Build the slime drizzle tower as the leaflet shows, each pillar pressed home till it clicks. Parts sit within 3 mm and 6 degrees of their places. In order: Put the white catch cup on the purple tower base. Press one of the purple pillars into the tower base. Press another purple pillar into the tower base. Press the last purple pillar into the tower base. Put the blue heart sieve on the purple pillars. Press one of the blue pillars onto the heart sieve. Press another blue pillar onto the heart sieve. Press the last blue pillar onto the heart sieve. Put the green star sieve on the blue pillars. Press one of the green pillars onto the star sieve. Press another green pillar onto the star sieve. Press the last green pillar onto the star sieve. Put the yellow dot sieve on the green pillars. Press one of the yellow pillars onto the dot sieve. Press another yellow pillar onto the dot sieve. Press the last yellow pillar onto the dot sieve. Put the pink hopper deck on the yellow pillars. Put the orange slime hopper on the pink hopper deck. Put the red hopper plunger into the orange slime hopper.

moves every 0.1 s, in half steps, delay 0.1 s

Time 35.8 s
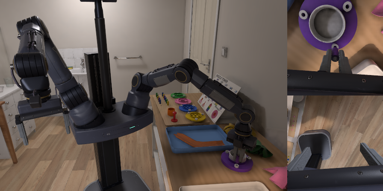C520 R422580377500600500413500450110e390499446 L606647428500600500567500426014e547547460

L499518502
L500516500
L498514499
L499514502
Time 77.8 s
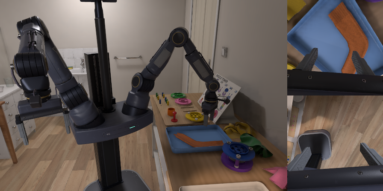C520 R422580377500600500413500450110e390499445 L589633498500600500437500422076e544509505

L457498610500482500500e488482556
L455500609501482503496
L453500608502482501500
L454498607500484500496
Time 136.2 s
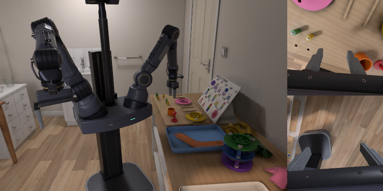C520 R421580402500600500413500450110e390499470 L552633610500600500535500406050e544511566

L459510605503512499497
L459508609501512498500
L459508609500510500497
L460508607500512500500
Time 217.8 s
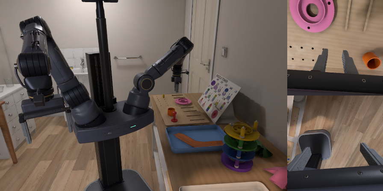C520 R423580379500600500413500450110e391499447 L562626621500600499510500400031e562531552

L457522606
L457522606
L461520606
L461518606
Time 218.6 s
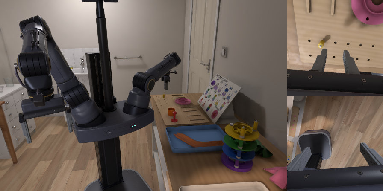C520 R423580380500600500413500450110e391499447 L546636665500600499510499401035e547559589

L483548543
L493544519
L499524506
L499504502503500499495
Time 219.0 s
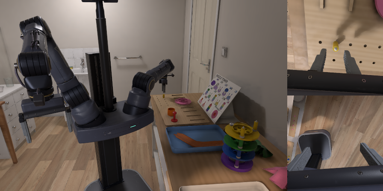C520 R423580380500600500413500450110e391499447 L543644671500600499510499401038e541568595

hold
hold
L501498498500500500505
hold
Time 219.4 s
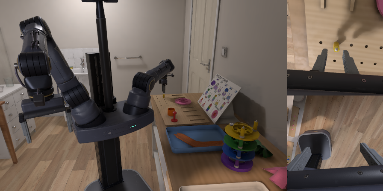C520 R423580380500600500413500450110e391499447 L543644671501600500510500401033e541568595

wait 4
L499498497
hold
hold
hold
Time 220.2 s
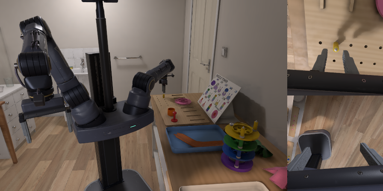C520 R423580380500600500413500450110e391499447 L544644671500600500510500401033e542568594

L501524498
L502546496
L500552496
L500542496
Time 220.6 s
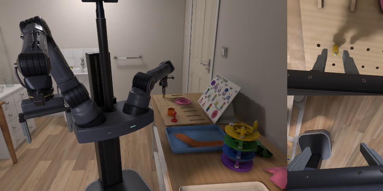C520 R423580380500600500413500450110e391499447 L544652670500600500510500401033e541572595

L501524498
L501508498
hold
L498498499500500500467
hold
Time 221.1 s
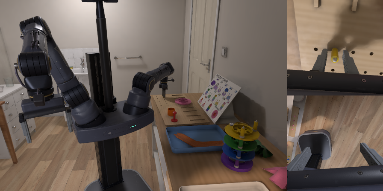C520 R423580380500600500413500450110e391499447 L544655670500600500510500401033e541574595

hold
hold
hold
hold
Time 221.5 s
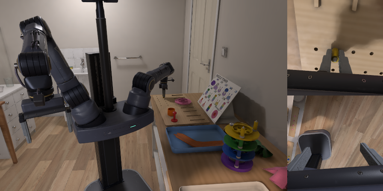C520 R423580380500600500413500450110e391499447 L544655670500600500510500401014e541574595

L498492499
L497466496
L500436491
L509420464e543434463
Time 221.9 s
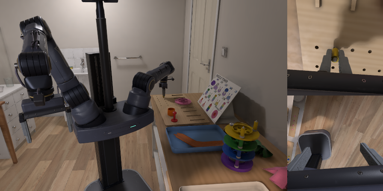C520 R423580380500600500413500450110e391499447 L544649669501600500510500401014e543569594

L517424435
L527442409
L530464394499500502500
L531474388
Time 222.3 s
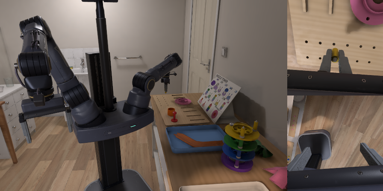C520 R423580380500600500413500450110e391499447 L549637652501600501510501401014e556551579

L532476386
L530476385e532434409
L528476385
L530474385
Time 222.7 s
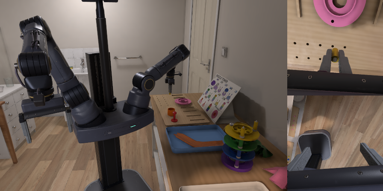C520 R423580380500600500413500450110e391499447 L555632628500600500510500401014e562536560

L532474386
L532474391
L531474388e480440414
L530474390e472444417
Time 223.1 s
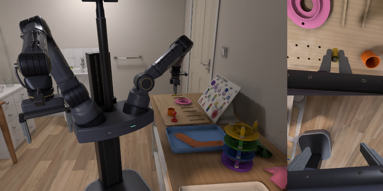C520 R423580379500600500413500450110e391499447 L562626605500600500510500401014e559522541

L532472386e459442420
L532474391e453446432
L532478391e452452438
L531480393e452458445
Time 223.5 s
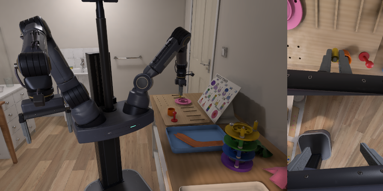C520 R423580379500600500413500450110e391499447 L569621581500600501510501401014e550511526

L530480390e449464446
L530476390e450470444
L532474391e456478440
L533474389e464488433
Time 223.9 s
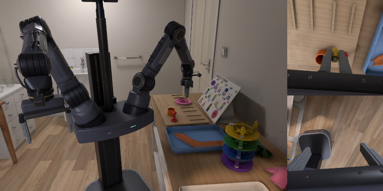C520 R423580379500600500413500450110e391499447 L574617561500600501511501401014e542505517

L531476388e469496427
L532476386e468502424
L533476389e470506429
L533474389e469510431
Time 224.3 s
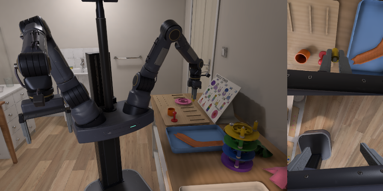C520 R423580379500600500413500450110e391499447 L582611535500600501510501401014e533504498

L531474388e470512434
L532476391e474516440
L534478392e480518446
L533478393e485520450
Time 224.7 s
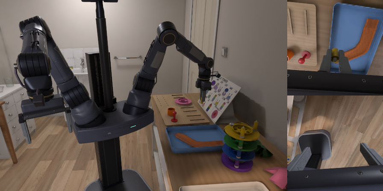C520 R423580379500600500413500450110e391499447 L589606512500600501510501401014e527508485

L535476390e486522451
L535476393e493526456
L535476394e497528461
L534476396e501528462
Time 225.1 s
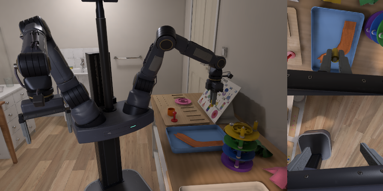C520 R423580379500600500413500450110e391499447 L596601488500600501510501401014e525513475

L533476393e506530465
L534476392e512534466
L532480395e516538468
L527500406
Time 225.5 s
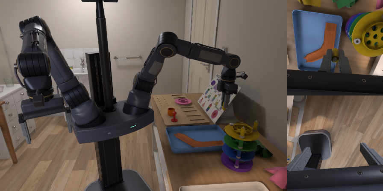C520 R423580379500600500413500450110e391499448 L603597465500600501510501401014e527520468

L519524425
L511544459
L505550485
L500532500
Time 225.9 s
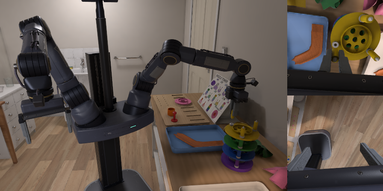C520 R423580379500600500413500450110e391499448 L606605454500600500510500401014e531527464

L499510502
hold
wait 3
L498500504
L499500506
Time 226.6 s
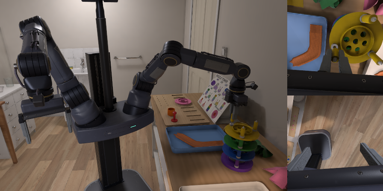C520 R423580379500600500413500450110e391499448 L606606454500600500510500401014e531527463

hold
hold
hold
L500506500
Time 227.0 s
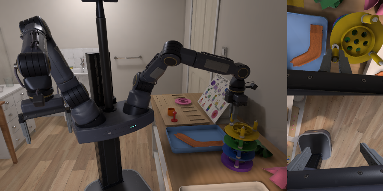C520 R423580379500600500413500450110e391499448 L606606455500600500510500401014e531527463

L502514501
L502518501
L500516500
L498514499
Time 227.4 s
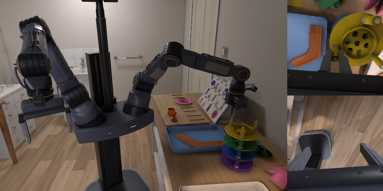C520 R423580379500600500413500450110e391499448 L607610455500600500510500401014e532529463

L498512499
hold
hold
L500506500
Le501508494
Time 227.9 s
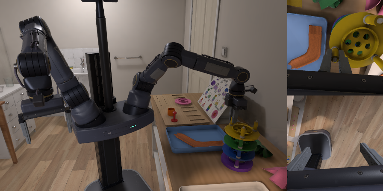C520 R422580379500600500413500450110e391499447 L606611454500600500510500401014e532529462

hold
hold
L499506502500500500515
L499506502500500500514
hold
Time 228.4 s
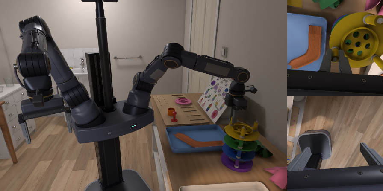C520 R422580379500600500413500450110e391499447 L606611454501600500510500401014e532530462

hold
L499492502
L499464502
L498434504
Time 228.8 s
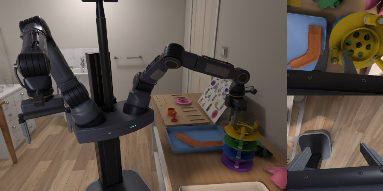C520 R423580379500600500413500450110e391499448 L606611454500600500510500401028e532530462

L495412515
L493408532500498500505e485462526
L489438566500494500500e487464527
L486480596499492502510e490468529
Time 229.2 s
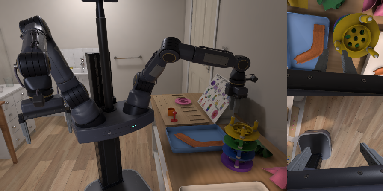C520 R423580379500600500413500450110e391499448 L606593459501600500511500401028e528521468

L484510613499492502500e496470531
L484522617500490500505e501476530
L483528616500490500500e507480530
L483530619502490501504e514482531
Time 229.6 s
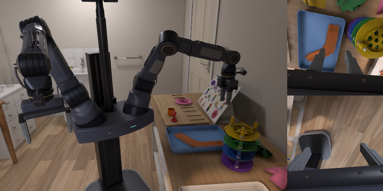C520 R423580379500600500413500450110e391499448 L603596482500600499518499402043e528515475

L485530615502490501500e520486532
L487530612500490500505e524490532
L487532612500490500500
L487530607501492498504
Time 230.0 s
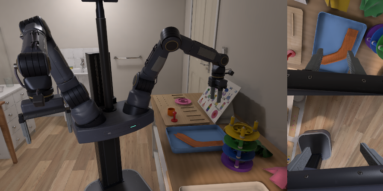C520 R423580379500600500413500450110e391499447 L600602505500600499525499403052e533512482

L485532611503492499500
L486530609502492501505e542504541
L486528609500490500500e545506545
L484528608500490500505e543508548
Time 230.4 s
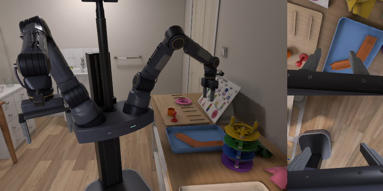C520 R423580379500600500413500450110e391499447 L597609528500600500531500405061e542512492

L483530610500490500500e545512554
L486532609500492500504e548518555
L488530610501492498500e552522557
L486530609501490498505
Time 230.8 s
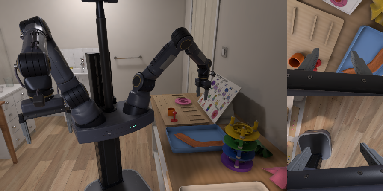C520 R423580379500600500413500450110e391499447 L595616551500600499537500407070e552516504

L486530609500490500500
L486530609502490501504
L484532613502490501500
L483530610501492498505e542548568
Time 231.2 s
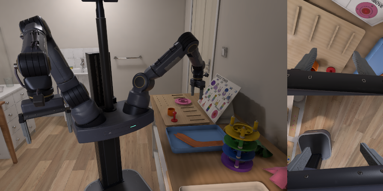C520 R423580379500600500413500450110e391499447 L592623574499600500544500410079e563523518

L482532614501492498500e540554573
L484532613501490498504e535558578
L483530615500490500500e528560583
L483526610500490500505e520560581
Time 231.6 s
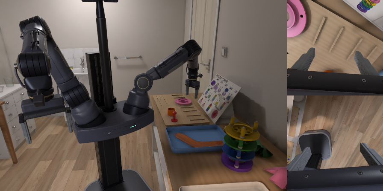C520 R423580379500600500413500450110e391499447 L589630598500600500549500413088e570536535

L484528608501490498500
L484530608501490498505
L482532612501492498500
L482532609501492498500
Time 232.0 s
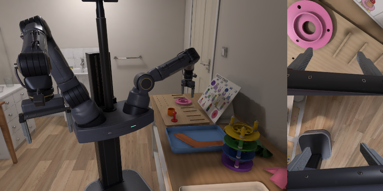C520 R423580379500600500413500450110e391499447 L586636621500600499555500417098e571549553

L485534589501492498500
L490532560
L494520530502498501500
L496506512502498501505
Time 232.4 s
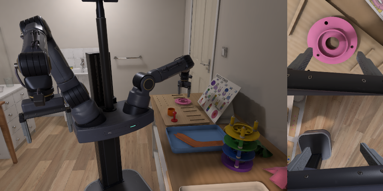C520 R423580380500600500413500450110e391499447 L584643637500600499559499419098e568559566

hold
L500496500501500498500
hold
L498498499500500500497
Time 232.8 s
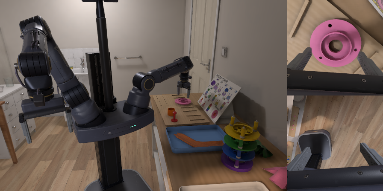C520 R423580380500600500413500450110e391499447 L584643638500600500559500419103e568559566

L498498499500500500500
hold
L498498499500500500507
hold
hold
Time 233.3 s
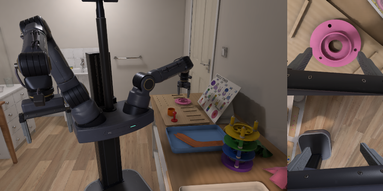C520 R423580380500600500413500450110e391499447 L584643638500600500559500419100e568559566

L498498499
L499498497
hold
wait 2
L496524500e504518497
